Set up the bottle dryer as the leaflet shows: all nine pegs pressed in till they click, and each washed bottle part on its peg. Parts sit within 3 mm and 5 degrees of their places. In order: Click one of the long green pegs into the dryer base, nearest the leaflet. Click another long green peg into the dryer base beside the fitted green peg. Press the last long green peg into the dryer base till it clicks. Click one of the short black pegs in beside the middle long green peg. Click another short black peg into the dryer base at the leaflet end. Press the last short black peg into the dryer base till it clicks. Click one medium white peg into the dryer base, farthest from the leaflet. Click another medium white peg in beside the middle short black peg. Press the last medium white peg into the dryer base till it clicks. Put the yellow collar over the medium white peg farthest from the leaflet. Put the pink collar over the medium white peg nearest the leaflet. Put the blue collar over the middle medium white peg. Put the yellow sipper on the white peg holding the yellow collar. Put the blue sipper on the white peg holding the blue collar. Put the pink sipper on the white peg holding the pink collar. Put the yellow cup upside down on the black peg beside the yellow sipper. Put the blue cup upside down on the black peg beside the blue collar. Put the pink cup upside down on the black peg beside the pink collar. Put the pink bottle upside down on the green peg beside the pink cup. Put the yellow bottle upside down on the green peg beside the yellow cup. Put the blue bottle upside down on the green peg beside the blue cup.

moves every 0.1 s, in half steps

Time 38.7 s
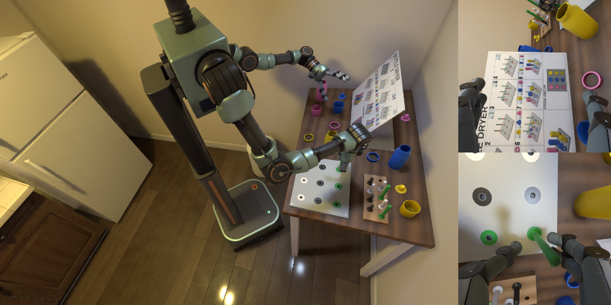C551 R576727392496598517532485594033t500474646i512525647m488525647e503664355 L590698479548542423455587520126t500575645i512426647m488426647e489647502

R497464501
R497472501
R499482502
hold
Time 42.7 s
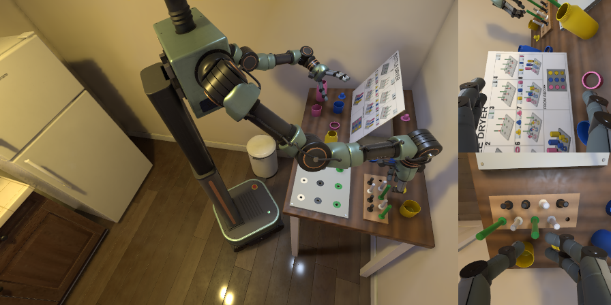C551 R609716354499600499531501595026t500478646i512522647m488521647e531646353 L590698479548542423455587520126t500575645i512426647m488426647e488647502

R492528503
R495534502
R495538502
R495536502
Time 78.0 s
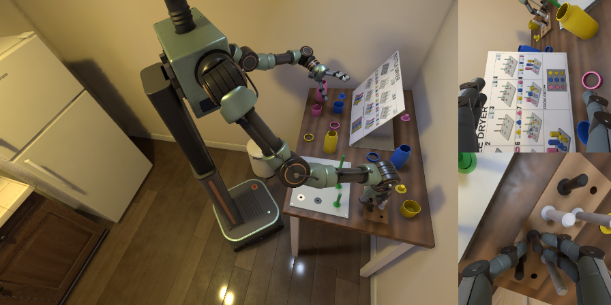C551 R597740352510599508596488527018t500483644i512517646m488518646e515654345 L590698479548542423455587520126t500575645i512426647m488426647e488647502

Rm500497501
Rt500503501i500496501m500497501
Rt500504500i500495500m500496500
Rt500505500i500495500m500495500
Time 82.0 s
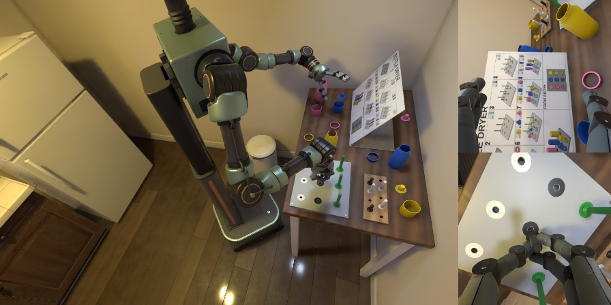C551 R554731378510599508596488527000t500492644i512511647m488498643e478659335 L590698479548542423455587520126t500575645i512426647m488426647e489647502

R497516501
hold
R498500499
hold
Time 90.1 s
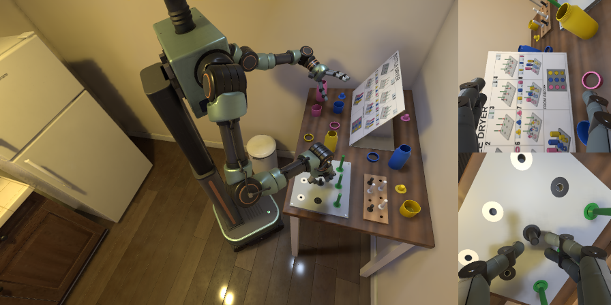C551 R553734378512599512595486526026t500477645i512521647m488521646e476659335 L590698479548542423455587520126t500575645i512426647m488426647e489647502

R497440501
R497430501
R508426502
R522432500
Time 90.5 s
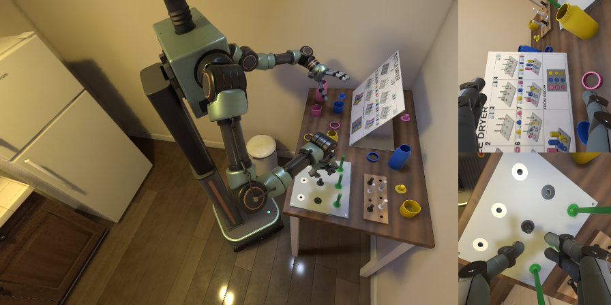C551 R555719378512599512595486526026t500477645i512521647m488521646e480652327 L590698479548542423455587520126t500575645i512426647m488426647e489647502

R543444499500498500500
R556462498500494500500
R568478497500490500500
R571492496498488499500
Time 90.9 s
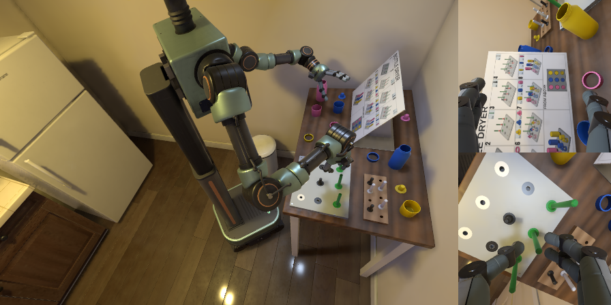C551 R568712377511599512594486531026t500477645i512521647m488521646e491651326 L590698479548543423455587520126t500575645i512426647m488426647e489647502

R572496497498488499500
R572494499498488499500
R572494499498486499500
R572498499498486499500
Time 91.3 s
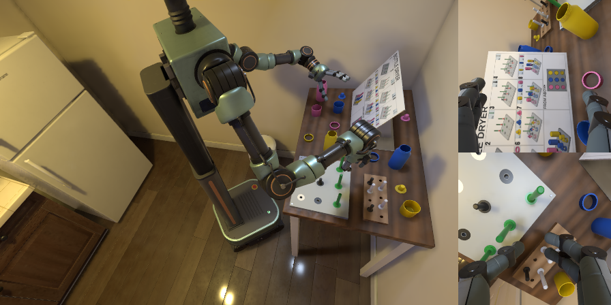C551 R584711377509599513590486541026t500477645i512521647m488521646e503655337 L590698479548543423455587520126t500575645i512426647m488426647e489647502

R567506495498490499500
R565514489498494499500
R562524483
R556530480
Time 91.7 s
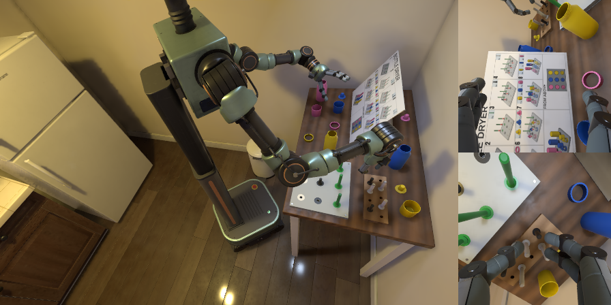C551 R599716374508599513589487544026t500477645i512521647m488521646e514655347 L590698479548543423455587520126t500575645i512426647m488426647e488647502

R541534484
R524534492
R511530496
R500522500
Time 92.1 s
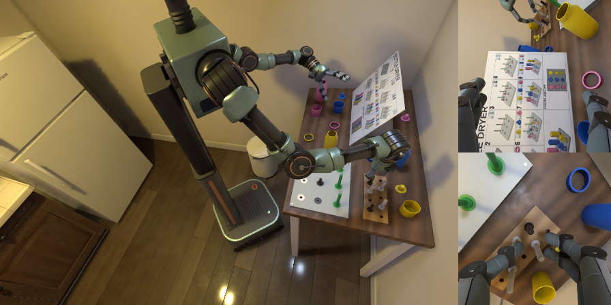C551 R604723372509599512589487544026t500477645i512521647m488521646e520654353 L590698479548543423455587520126t500575645i512426647m488426647e488647502

R496512500
hold
hold
R497496501
R497498501i500499500
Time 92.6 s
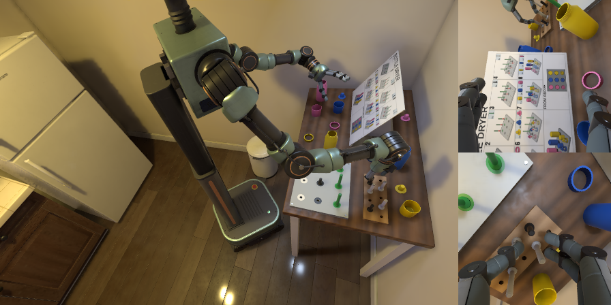C551 R604725372509599512589487544026t500477645i512521647m488521646e520655353 L590698479548542423455587520126t500575645i512426647m488426647e488647502

R496502503498500499500t500503499i500497499m500498499
R496510503t500502500i500499500m500499500
R496518500t500503499i500497499m500497499
R497524501t500507498i500493498m500494499
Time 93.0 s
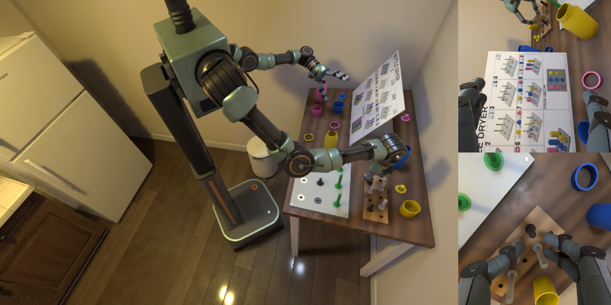C551 R604728372509599511589487544021t500480644i512519646m488519646e520655354 L590698479548542423455587520126t500575645i512426647m488426647e488647502

R496532503t500501500i500498500m500499500
R496536503t500498502i500502501m500502501
R497534501t500496502
R497528501
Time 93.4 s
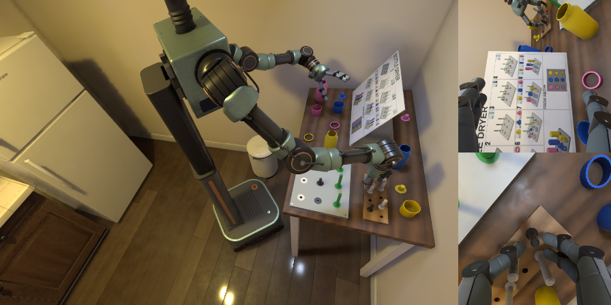C551 R604736372509599512589487544022t500480645i512519647m488519646e521655358 L590698479548542423455587520126t500575645i512426647m488426647e488647502

R497520501
R497512501i500501500
R497506501
R496500500
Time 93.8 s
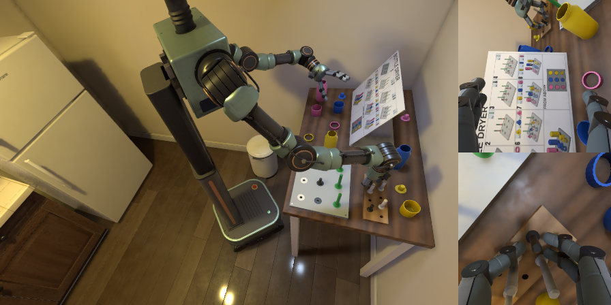C551 R604739372509599512589487544023t500479645i512520647m488519646e522655360 L590698479548542423455587520126t500575645i512426647m488426647e488647502

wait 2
Rt500501500i500499500
Rt500504499i500497499m500497499
Rt500503500i500497500m500497500
Rt500505500i500495500m500496500
Rm500496500
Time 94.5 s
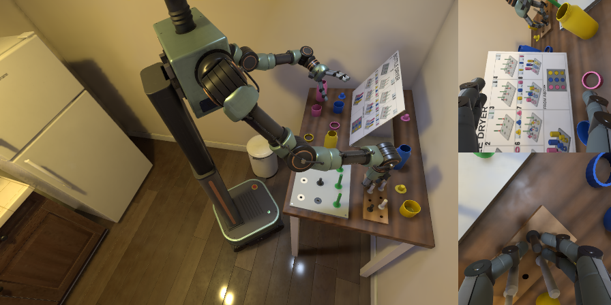C551 R604739372509599511589487544017t500483645i512517646m488517646e522655360 L590698479548542423455587520126t500575645i512426647m488426647e488647502

Rt500504500i500495500m500496500
Rt500505500i500495500m500496500
Ri500495500m500496500
Rt500505500i500495500m500496500
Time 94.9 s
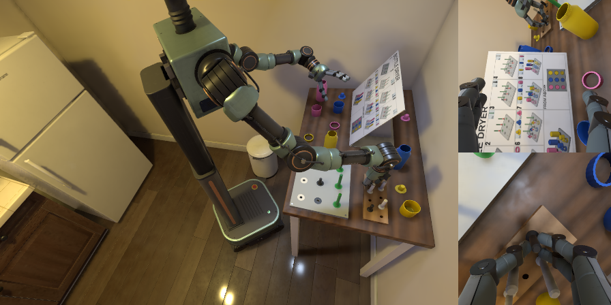C551 R604739372509599511589487544007t500488646i512512647m488512646e522655360 L590698479548542423455587520126t500575645i512426647m488426647e488647502

Rt500499500i500500499m500496500
Ri500500499m500496500
Rm500496500
Rm500496500
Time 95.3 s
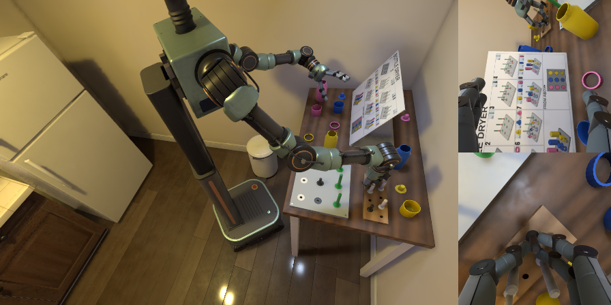C551 R604739372509599511589487544006t500487646i512512646m488507646e522655360 L590698479548542423455587520126t500575645i512426647m488426647e488647502

Rt500504498i500497499m500498499
Rt500512495i500491497m500494497
R497496501t500519491i500486494m500489494
R497488501t500519491i500484493m500488494
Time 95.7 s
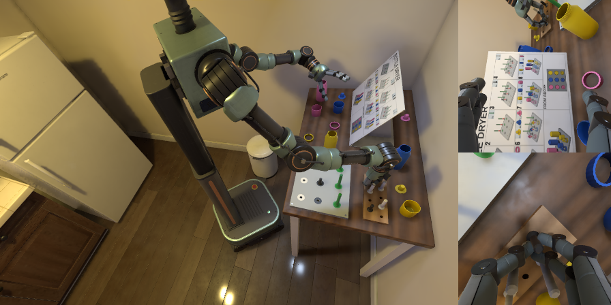C551 R604739372509599511589487544000t500491644i512512646m488502644e522655360 L590698479548542423455587520126t500575645i512426647m488426647e488647502

R496476498i500482492
R496464498
R498454499i500481491
R495442502
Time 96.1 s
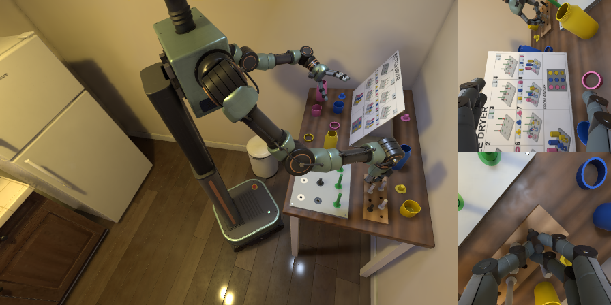C551 R604731372509599511589487544000t500492644i512512646m488499643e520655356 L590698479548542423455587520126t500575645i512426647m488426647e488647502

R491432505
R480434515
R465442523
R456448527
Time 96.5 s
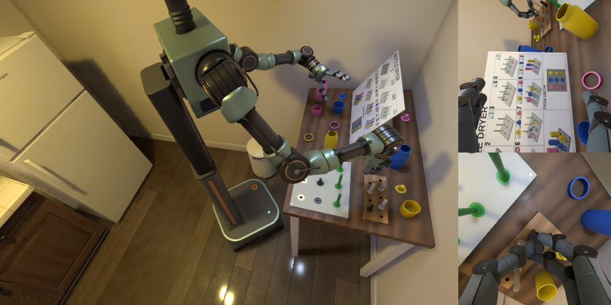C551 R599718375510599511589486544000t500492644i512512646m488499643e515656350 L590698479548542423455587520126t500575645i512426647m488426647e488647502

R453454533
R452458535
R449458536
R447466536
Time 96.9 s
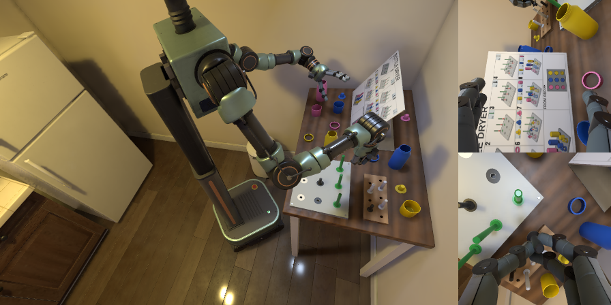C551 R589709383510599511589486544000t500492644i512512646m488499643e509658346 L590698479548542423455587520126t500575645i512426647m488426647e489647502

R444476537
R443488539t500515493i500480491
R440496542
R438500541
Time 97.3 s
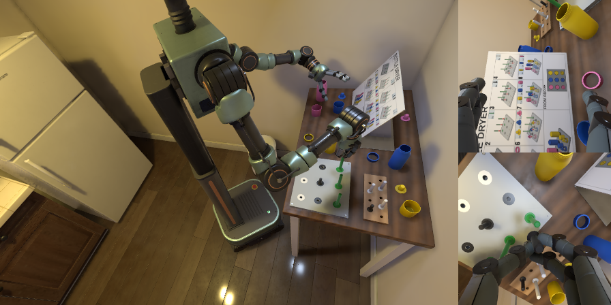C551 R576707391510599511589486544000t500492644i512512646m488499643e501661347 L590698479548542423455587520126t500575645i512426647m488426647e489647502

R437500538
R441510536
R447526528
R453542519
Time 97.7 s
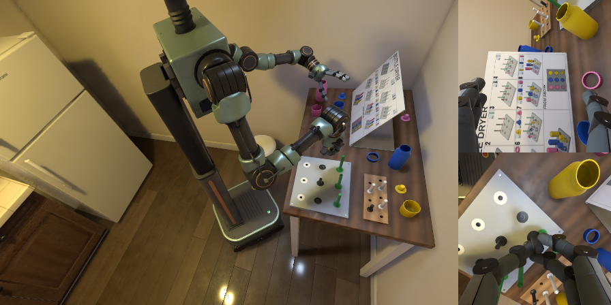C551 R566710397509599511589486544000t500492644i512512646m488499643e490666353 L590698479548542423455587520126t500575645i512426647m488426647e489647502

R465554512
R479562507
R489564504
R497558501
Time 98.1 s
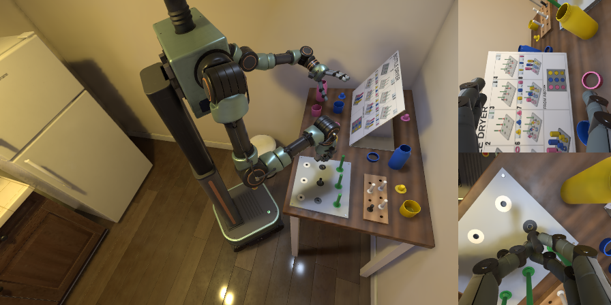C551 R561724399509599511589487544000t500492644i512512646m488499643e482669358 L590698479548542423455587520126t500575645i512426647m488426647e489647502

R498548499
R498536499i500479490
R497524501
R497510501
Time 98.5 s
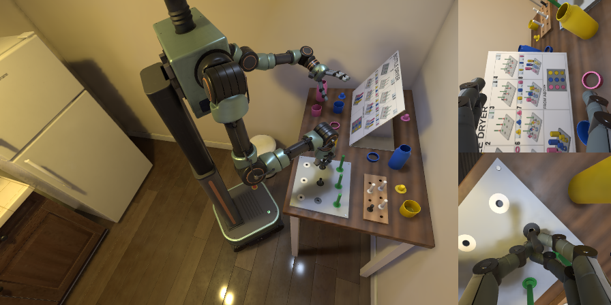C551 R561733399509599511589487544000t500492644i512512646m488499643e482669360 L590698479548542423455587520126t500575645i512426647m488426647e489647502

hold
hold
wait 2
R501498498
hold
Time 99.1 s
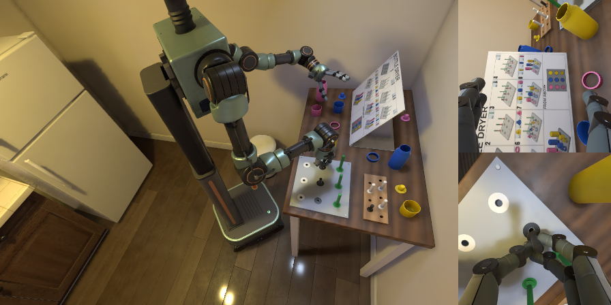C551 R561733399509599511589487544000t500492644i512512646m488499643e482669360 L590698479548542423455587520126t500575645i512426647m488426647e489647502

hold
hold
R496500500
R495504502501500498500
R492506503
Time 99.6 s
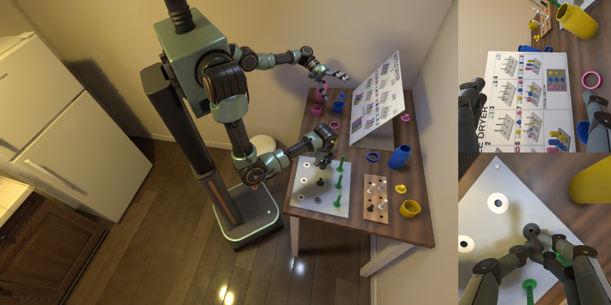C551 R561734399510599512589486544000t500492644i512512646m488499643e481669360 L590698479548542423455587520126t500575645i512426647m488426647e489647502

R492508503501500498500
R495510502
R497508501
R497506501
